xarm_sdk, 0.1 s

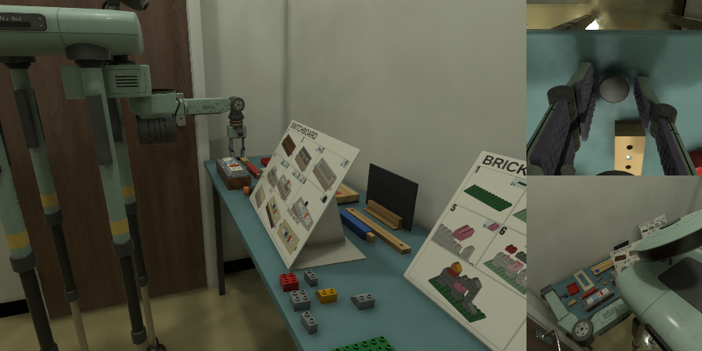R 579 452 783, 0 0 -100, 100 0 0, 36. Base. Camera 244 -1013 1184, 29 90 -32, 95 -31 -1
arm.set_servo_cartesian([579.0, 452.4, 782.8, 179.9, -0.2, 90.2])
arm.set_gripper_position(255)
base.move(0.0, 0.0, 0.0)

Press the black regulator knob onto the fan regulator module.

arm.set_servo_cartesian([579.0, 452.3, 783.1, 179.9, -0.2, 90.2])
arm.set_gripper_position(87)
base.move(0.0, -0.1, 0.0)
